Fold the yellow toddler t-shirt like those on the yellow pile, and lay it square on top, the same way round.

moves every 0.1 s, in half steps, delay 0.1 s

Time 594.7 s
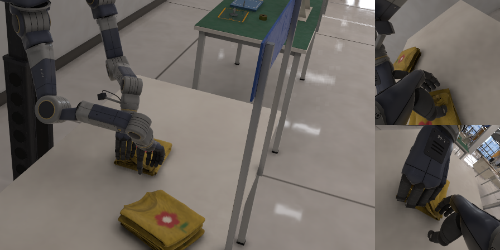C530 R490750605498600492540508591051t515514624i521579625m504579625r487580622l472582609e412701606 L467748624499600507499493600050t515486624i521420626m504421625r488420622l472419609e451710720

R492500479
R492500479
R492500479
R495498480
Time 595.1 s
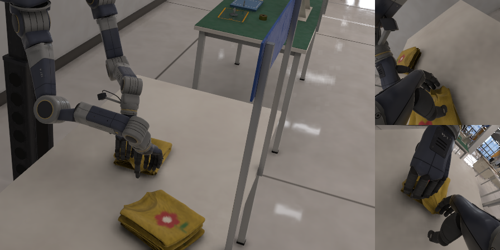C530 R488750600498600493540508591051t515514624i521579625m504579625r487580622l472582609e412700604 L467748624499600507499493600050t515486624i521420626m504421625r488420622l472419609e451710720

R501494484
R505490484
R508486485
R512480488
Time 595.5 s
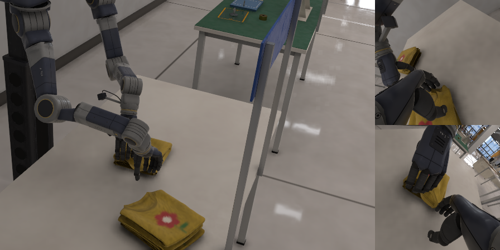C530 R489748595498600492540508591051t515514624i521579625m504579625r487580622l472582609e414697602 L467748624499600507499493600050t515486624i521420626m504421625r488420622l472419609e451710720

R514480488
R517478489502504499500
R518478491505508497500
R522476494507508496500
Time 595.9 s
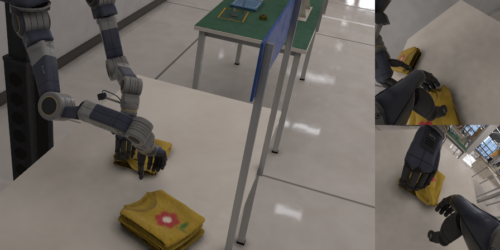C530 R493744593498600495543506590051t515514624i521579625m504579625r487580622l472582609e417694600 L467748625499600507499493600050t515486624i521420626m504421625r488420622l472419609e451710720

R524474495507508496500
R528472498506510495500
R528472498505508496500
R516482501504504498500
